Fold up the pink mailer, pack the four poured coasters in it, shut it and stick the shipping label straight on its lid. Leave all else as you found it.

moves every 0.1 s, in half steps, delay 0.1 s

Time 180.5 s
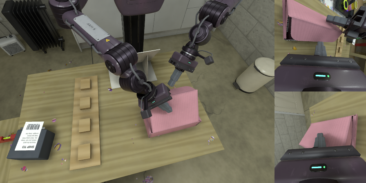C560 R534631304566574487425564484000e440572373 L537627331459575447420443482000e615566423

R500504507500496500500 L500520497500496500500
R502510511500494500500 L500538493500494500500
R500512513 L500542493
R500514513 L502536494
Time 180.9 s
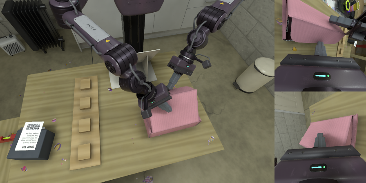C560 R534632305566574489425564482000e440572373 L536634330460575447420443480000e614569422

R499514514 L502530494
R497514513 L502526494
R497514513 L502522494
R497514513 L502518494
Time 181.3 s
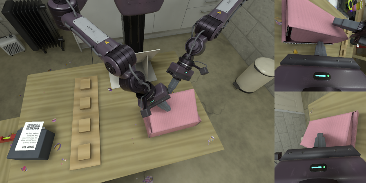C560 R534634307566574489426564482000e438574373 L537641328460575447420443480000e613572421

R499516514 L501514498
R499518514 L500510503
R497518513 L499510504
R499518514 L498508509
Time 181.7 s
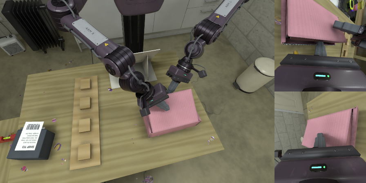C560 R533638309566574489426564482000e436576373 L537644328460575447420443480000e613574420

R497520518 L495496524
R496522522 L491486538e510490510
R495524524502498501500 L488492546e510492510
R495524519 L488508542e508504509
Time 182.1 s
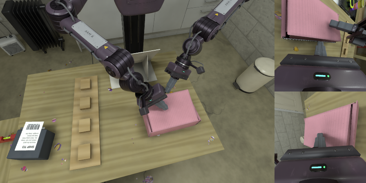C560 R533642312566574489426564482000e434577374 L536642333460574446420443480000e615573422

R496526515 L500526523504502501500e503514502
R496526515 L512534501508506503500e500512497
R497526513 L518536493509506502500
R497522510 L515532494509506502500
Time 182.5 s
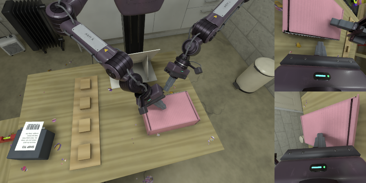C560 R532648314566574489425564481000e433581374 L537650336458576451420443479000e616575423

R497520508 L501518488
R497522508 L489504479
L484498475
L485498476
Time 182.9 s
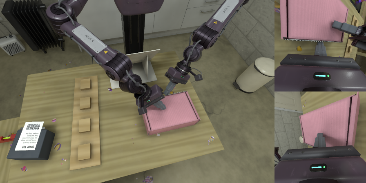C560 R532648314567573488426565481000e432581375 L535652333456577454420443480000e613576420

L494498478
R498518509
R499500512 L500494503
R498478509 L496486522
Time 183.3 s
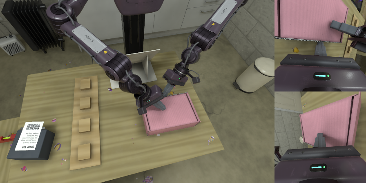C560 R532648314567573489426565481000e432581375 L534653332456578454420443480000e612576419

R485444503 L491458531
R475416496e487458500 L493430525
R480442500e494468498 L495446516
R493482502 L497482508
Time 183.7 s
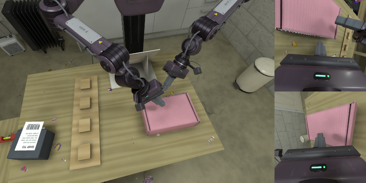C560 R529636314566574489425564481000e429576375 L533643337457577453420443480000e614573421

hold
hold
hold
hold
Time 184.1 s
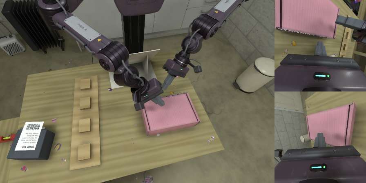C560 R529636313566574490425564482000e429574375 L533642337457577454420443479000e614572422

R498496506
L499498504
hold
hold
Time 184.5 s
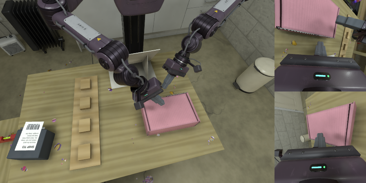C560 R529636314566574490425564482000e429574375 L533642337457577454420443480000e615572422

hold
R490448500500500500540 L507452498
R472406497500502500540 L520410493500500497500e502454507
R432422493498508499540 L559420495495498481500e506444515
R396468491500514497540 L594456496489498464500
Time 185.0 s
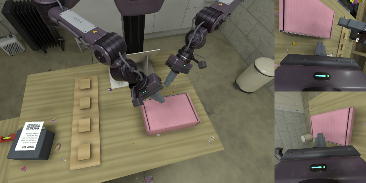C560 R524623313566574488425564482000e423568377 L537630336459578453419445480000e616564424

R378494488500528493540 L610480494489496459500
R377506487500540490540 L618492490490496457500
R377506487498546489538 L622494492488496456500
R378502488498546489500 L622492495488496456500e508482519
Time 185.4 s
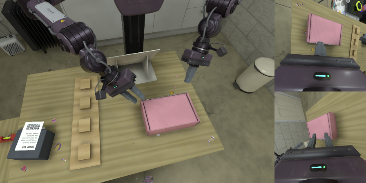C560 R497622310565570472427568501043e400573390 L562626333486582445406471481000e619559430

R379500491500546490500 L621492497488496456500e508484519
R377502489500546490500 L611492496488496460500e510490520
R376504488500546490500 L568496499491496476500
R374506487500546490500 L523498500497498490500
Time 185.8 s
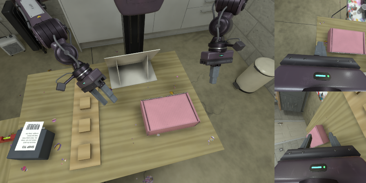C560 R469623307556565449438574525060e386575407 L586625332512577437402499480000e622556435

R374504487498546489500 L502500501
R373504489497546490500
R373504489499546492500
R374502490500546490500
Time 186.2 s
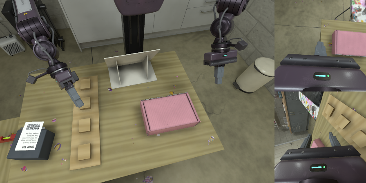C560 R440624305540561431456579544060e379575422 L587625332514577437402501480000e622556435

R373502491498546489500
R372502490497546490500
R372506490499546492500
R379516493500546490500
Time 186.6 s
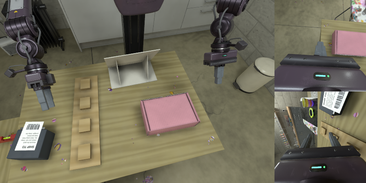C560 R411625302518558420481582555060e376574430 L587625332513577437402501480000e621556435

R410552496499536492500
R447578497498524496500
R477556500500512500500
R498518503500504500500
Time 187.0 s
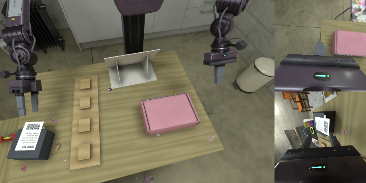C560 R394638301501557418499582557060e377575429 L587625332513577437402501480000e621556435

hold
hold
hold
hold
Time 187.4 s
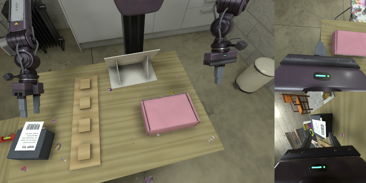C560 R394638301500557418500582557060e376574429 L587625332513577437402501480000e622556435

R503498500 L503500500
R504498498
L504500501
hold
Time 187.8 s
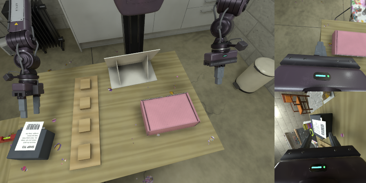C560 R394638301500557418499582557060e377575429 L587625331513577437402501480000e621556435

hold
hold
R503510490
R503522477
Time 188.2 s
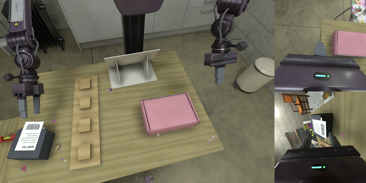C560 R394639300500557418500582557060e377575427 L587625332513577437402501480000e621556435

R503526472
R503524477500500500460
R501512488500500500460
R500500500500500500460
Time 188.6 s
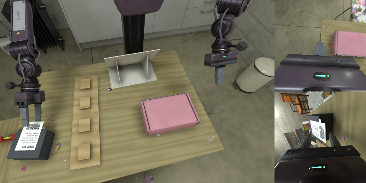C560 R394645294500557418500582557060e379578422 L587625331513577437402501480000e622556435

hold
R503496502500500500460
R503496502500500500468
R502496497
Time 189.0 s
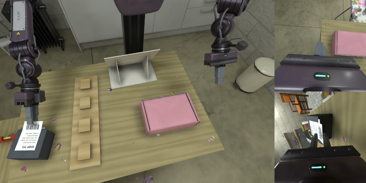C560 R394644295500557418500582557003e379577422 L587625332513576437402501480000e621556434

hold
R503504500
R501496508
R501484518
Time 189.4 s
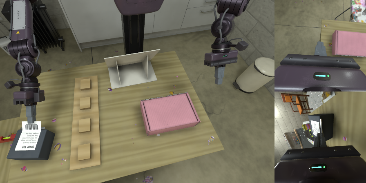C560 R394643295500557418499582557000e379577423 L587625331514577437402501480000e621556434

R503458530
R505432534
R513412523
R528408509
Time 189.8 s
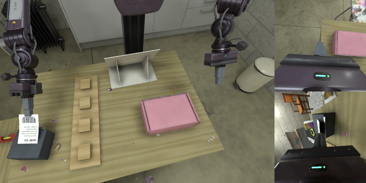C560 R395630300500557418500582557000e376574430 L587624332513576437402501480000e622556435

R564436506
R598470510500498500500
R613490513499496502500 L500500503
R615500517499496502500
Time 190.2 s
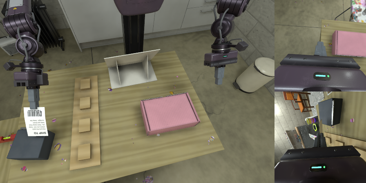C560 R414622302501557418498582557000e377574427 L587625331513577437402501480000e621556434

R616502516500496500500
R615502514500496500500
R616502513500496500500e527510435
R616502513500494500500
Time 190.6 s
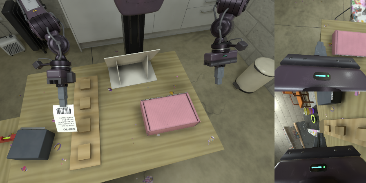C560 R439623305504557418497582557000e382577415 L587625331514577437402501480000e621556434

R616500516500494500500
R615506517500496500500
R615504517500496500500
R615504517500496500500
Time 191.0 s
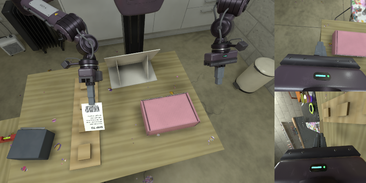C560 R465624307507557418494582557000e392580400 L587625332513577437402501480000e621556435

R615502514500496500500
R616502513500494500500e581510431
R616502513500494500500e587506435
R615502514500496500500
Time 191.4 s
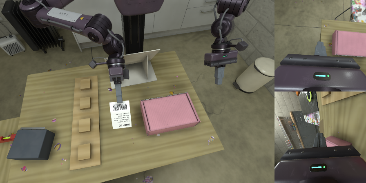C560 R488624309510557418493582556000e404582388 L587625331513577437402501480000e621556435

R615502514500496500500
R612502515500496500500
R612502518500496500500e604508469
R615502517500496500500e607504476
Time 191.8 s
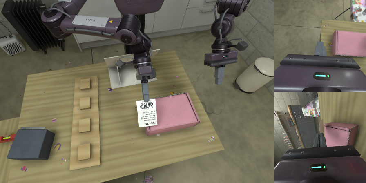C560 R514626311512557419491582556000e426585377 L588625332513577437402501480000e622556435

R613502516500494500500e602500485
R603504516
R562500512
hold
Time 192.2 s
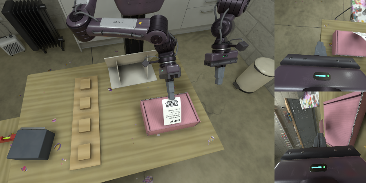C560 R539627314514557419489582556000e451586373 L588625332513577437402500480000e622556435

hold
hold
hold
R500498503500498500500
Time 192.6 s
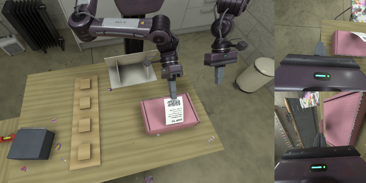C560 R538627314515557419489582556000e451586373 L587625332513577437402501480000e621556435

R498506506
R493522512
R493530520501500498500
R493524520506500499500
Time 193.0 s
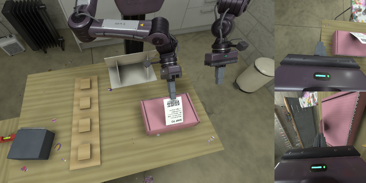C560 R538631317515558420489582556000e449588374 L588625332513577437402500480000e622556435

R495520516510500503500
R496520515518500503500
R496522512524500505500
R496524509528500506500
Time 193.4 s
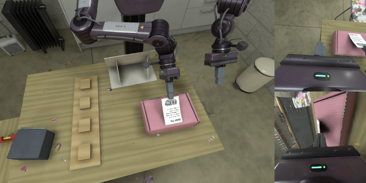C560 R537636319514568428486574566000e452591374 L588625332513577437402500480000e622556435

R497526508529500505500
R496526505528500506500
R498522503524500505500
R497518500518500503500
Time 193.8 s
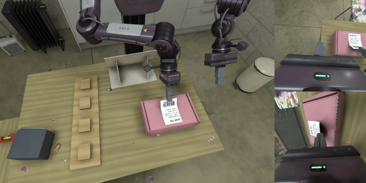C560 R537641320511581442484559579000e456591374 L588625332513577437402500480000e622556435

R499514502512500501514
hold
hold
hold
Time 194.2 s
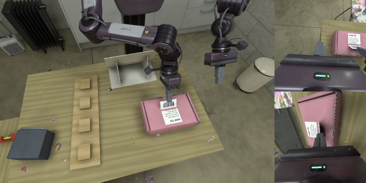C560 R537643320510585448483553583014e459591375 L588625332513577437402500480000e621556435

hold
hold
R494498511e498492499
R492498527e491484496
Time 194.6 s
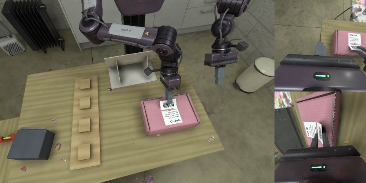C560 R537644320510585448484553583014e459591375 L588625332513577437402500480000e621556435

R490496540e489480494
R486496547e491480496
R488496539e494488498
Re500496500
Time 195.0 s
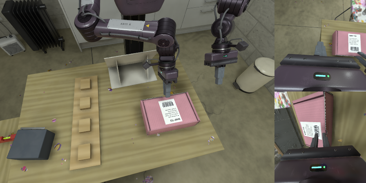C560 R535644329510584447484554583014e455586373 L588625332513577437402500480000e622556435

R496500505
R499500502
hold
hold
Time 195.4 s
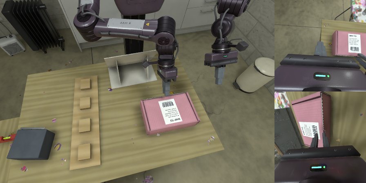C560 R535644329510585448484553583014e455586373 L588625331513577437402500480000e622556435

hold
R495498504
hold
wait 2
R501480483500500500486e511472498
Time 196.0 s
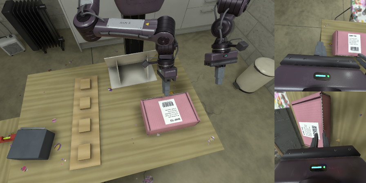C560 R535644330510585448484553583014e455586373 L588625332513577437402500480000e622556435

R506464459e514444495
R509476442500500500500e520454497
R512498431e530478500
R516508427
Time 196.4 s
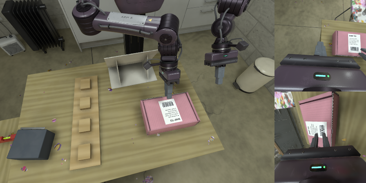C560 R537640320509585448483553583003e460577373 L588625332513577437402501480000e622557435

R514510425
R511522433
R508534446
R505534471
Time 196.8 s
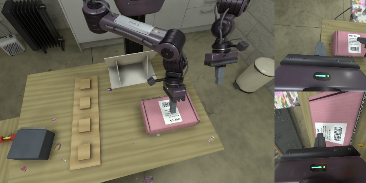C560 R540644303510585448483553583000e469578375 L588625332513577437402500480000e622557435

R500526493
R498522503
R496522505
hold
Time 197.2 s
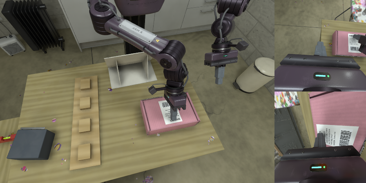C560 R541648300510584447484554583000e470580375 L588625332513576437402500480000e621557435

R495520506
R494504511504500501500
R494488518506500502500
R489482534509500502500
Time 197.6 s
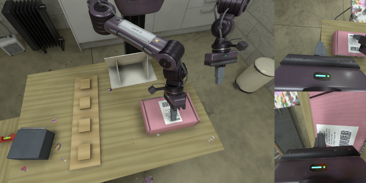C560 R541648301510585448483553583000e469580375 L588625331513577437402500480000e621557435

R486484547509500502500
R487506540506500502500
R491526526504500501500
R496530512
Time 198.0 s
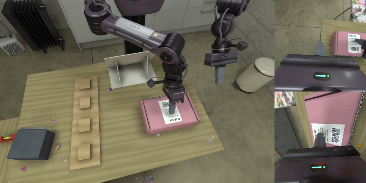C560 R539646308509587452483549585000e466580374 L588625332513577437402500480000e622557435

R498522503
R498524503
R498520503
R497504508504500501500
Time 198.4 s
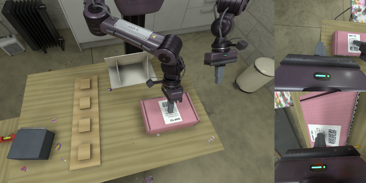C560 R539648309509587451483550585000e465581374 L587625332513576437402500480000e621557435

R495486516506500502500
R491482538509500502500e494486498
R487484553509500502500
R489504544507500500500
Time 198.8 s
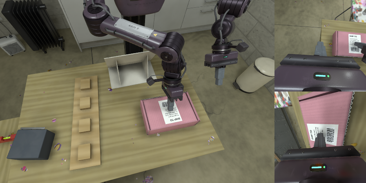C560 R538646315508589456482545587000e463579374 L588625331513577437402500480000e622556435

R493526525504500501500
R496534509
R496532505
R495534506
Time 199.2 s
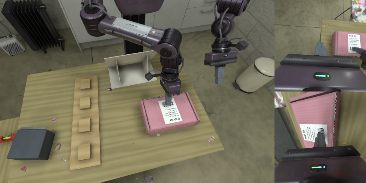C560 R537649319508590457482544588000e462581374 L588625332513577437402500480000e622556434

R494530511
R494508511506500502500
R493482515506500502540 L498498499500500500540
R492442524504500501540e498454496 L498496503500500500540
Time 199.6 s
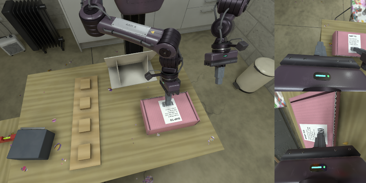C560 R537649320508590457482543588000e462581373 L588625331513577437402500480000e621556434

R487408533500500500540e492418497 L496494505500500500540
R471402538500500500540e474408501 L496494505500500500540
R454412538500500500540e459412504 L498496503500500500540
R441420535500500500540e447414510 L497498500500500500540
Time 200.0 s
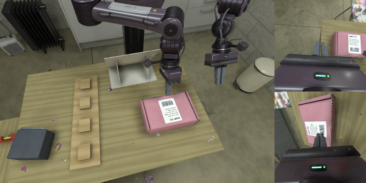C560 R533630327508590457482543588016e455562373 L588625332513577437402500480020e622556435

R432430536503500500540e438418518 L497500500500500500540
R428430538503500500540e437418527 L498500503500500500540
R427430540500500500540e437418537 L498498503498500499540
R427430540500500500540e438420546 L498498503498500499540
